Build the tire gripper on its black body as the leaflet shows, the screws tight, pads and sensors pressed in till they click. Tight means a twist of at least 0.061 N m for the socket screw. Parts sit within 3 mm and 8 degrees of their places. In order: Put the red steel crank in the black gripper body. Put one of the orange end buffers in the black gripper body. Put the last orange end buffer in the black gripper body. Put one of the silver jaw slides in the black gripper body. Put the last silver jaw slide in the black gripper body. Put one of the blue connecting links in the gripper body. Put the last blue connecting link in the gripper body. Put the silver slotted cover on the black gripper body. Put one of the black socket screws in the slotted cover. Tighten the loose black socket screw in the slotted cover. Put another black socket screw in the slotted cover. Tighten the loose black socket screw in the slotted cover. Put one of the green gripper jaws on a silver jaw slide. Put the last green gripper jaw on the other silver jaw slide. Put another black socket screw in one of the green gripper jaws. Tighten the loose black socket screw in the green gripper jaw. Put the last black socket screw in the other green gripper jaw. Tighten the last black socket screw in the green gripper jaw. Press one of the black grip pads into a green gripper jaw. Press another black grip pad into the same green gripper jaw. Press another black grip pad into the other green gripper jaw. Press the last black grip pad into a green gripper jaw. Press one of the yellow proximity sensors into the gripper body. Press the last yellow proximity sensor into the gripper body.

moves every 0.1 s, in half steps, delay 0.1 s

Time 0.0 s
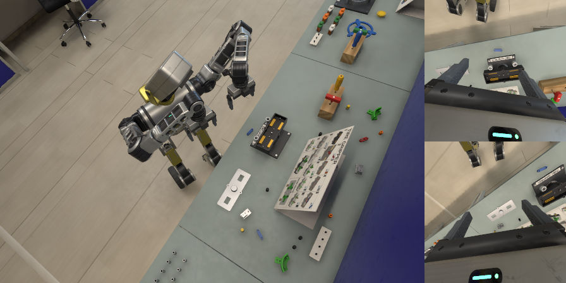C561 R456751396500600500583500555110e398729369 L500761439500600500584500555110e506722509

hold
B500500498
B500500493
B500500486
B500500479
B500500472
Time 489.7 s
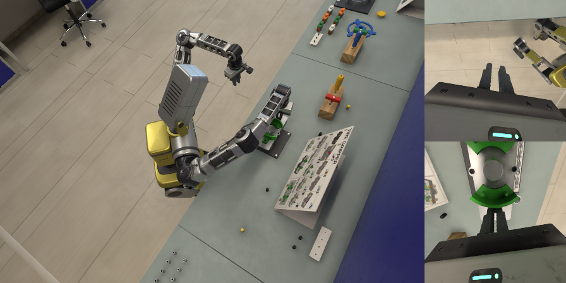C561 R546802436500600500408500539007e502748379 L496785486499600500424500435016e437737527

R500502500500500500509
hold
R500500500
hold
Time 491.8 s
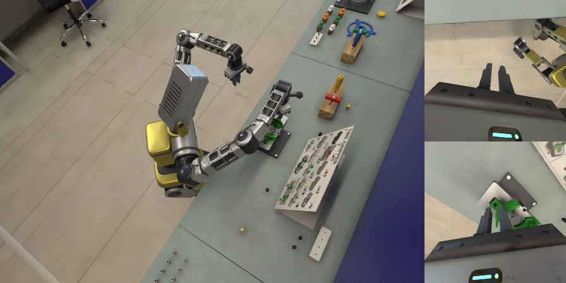C561 R546796436500600500553500415016e503751380 L496785486499600500424500435016e437738526

R499500501500388500500
R500500500499386501500
R500500500499386501500
R500500500500386500500
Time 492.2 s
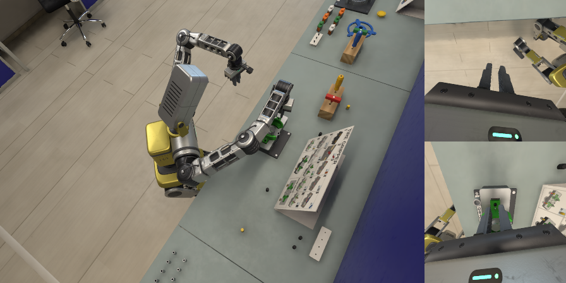C561 R546796436500600499598500482016e503753380 L496785486499600500424500435016e437738526

R500500500500386500500
R500500500500386500500
R500502500500388500500
R500500500500388500500
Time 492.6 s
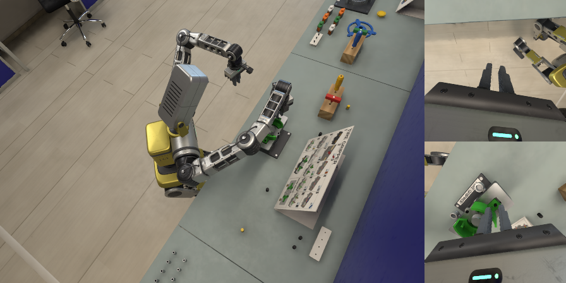C561 R546796436501600500579500561016e504754379 L496785486499600500424500435016e437738526

R500500500499386501500
R500500500499386501500
R500500500500386500500
R500500500500386500500
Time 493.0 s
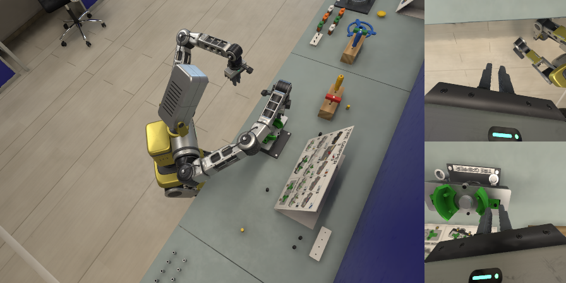C561 R546796436500600500507500600016e504755379 L496785486499600500424500435016e437738526

R500500500500386500500
R500500500499388501500
R500500500500412500500
R500500500500456500500
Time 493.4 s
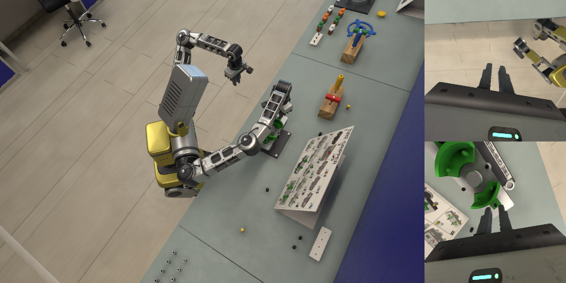C561 R546796436500600500436500577016e505756379 L496785486499600500424500435016e437738526

R500514500
R500536500e506508492
R500542500
R500526500500500500500
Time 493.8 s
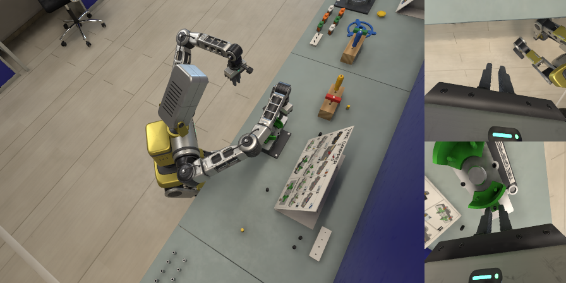C561 R546801436500600500432500573016e506758378 L496785486499600500424500435016e437738526

hold
R500502500
R500500500500500500484
hold
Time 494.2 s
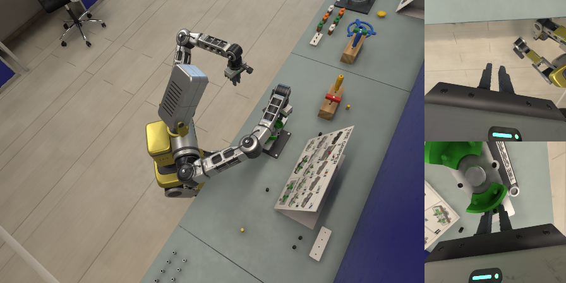C561 R546802436500600500432500573007e506758377 L496785486499600500424500435016e437738526

hold
hold
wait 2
R500500500500546500500
R500500500500594500500
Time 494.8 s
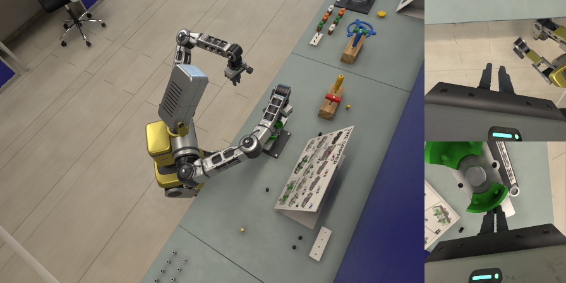C561 R546802436500600499441501581007e506758377 L496785486499600500424500435016e437738526

R499502501501614499500
R499502501501614499500
R499502501501614499500
R499502501503614500500
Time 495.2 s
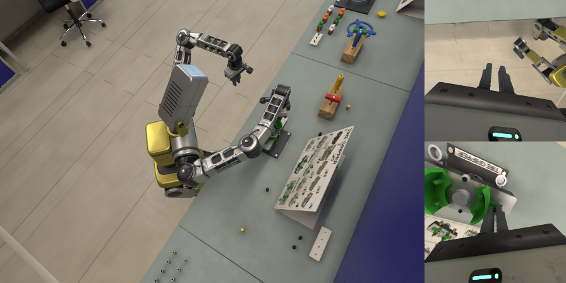C561 R546802436501600499521500598007e505757377 L496785486499600500424500435016e437738526

R499502501501614501500
R499502501501614501500
R499502501500614500500
R500502503501614499500
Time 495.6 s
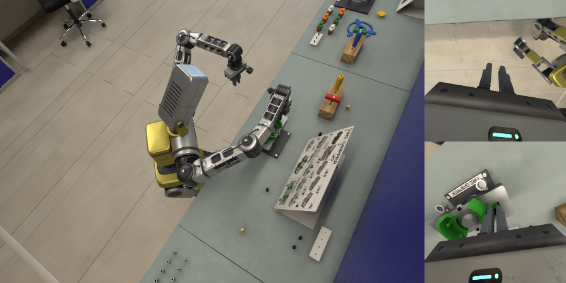C561 R546802436500600499587500550007e505756378 L496785486499600500424500435016e437738526

R500502503501614499500
R500502503501614499500
R500502503501614499500e496490498
R499502501503614500500
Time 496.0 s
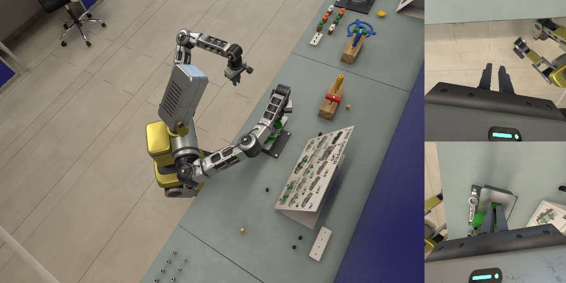C561 R546802436501600499595499469007e505755378 L496785486499600500424500435016e437738526

R499502501503614500500
R499502501500612500500
R500502503500612500500
R499502501501614499500
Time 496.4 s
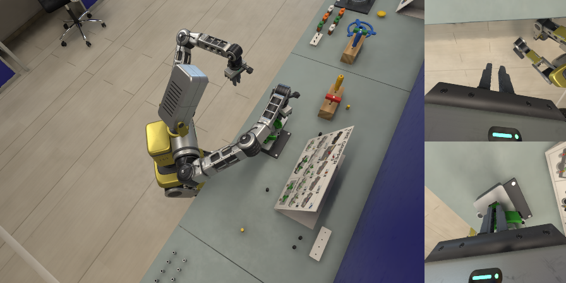C561 R546802436500600499541499409007e504754378 L496785486499600500424500435016e437738526

R500502500501614499500
R500504500503614500500e497488500
R499504501501614501500
R499504501500614500500
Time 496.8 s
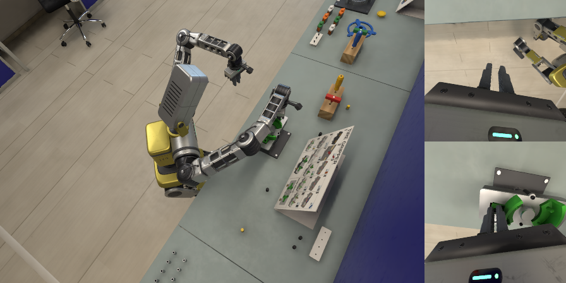C561 R546802436501600500460500408007e503751378 L496785486499600500424500435016e437738526

R500504500500614500500
R500504500500614500500
R499504501500614500500
R499504501500614500500
